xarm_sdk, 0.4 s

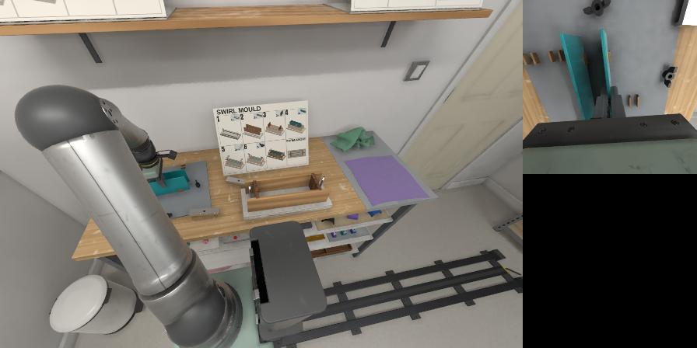R 230 -469 934, 0 0 -100, -9 100 0, 3. Base. Head -100 48. Camera -81 72 1526, -12 -66 -74, -98 17 0
arm.set_servo_cartesian([229.5, -468.9, 934.4, 180.0, -0.1, -174.7])
arm.set_gripper_position(25)
base.move(0.0, 0.0, 0.0)
head.move(-100.0, 48.0)

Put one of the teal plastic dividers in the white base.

arm.set_servo_cartesian([229.4, -468.8, 937.0, 180.0, -0.1, -174.7])
arm.set_gripper_position(2)
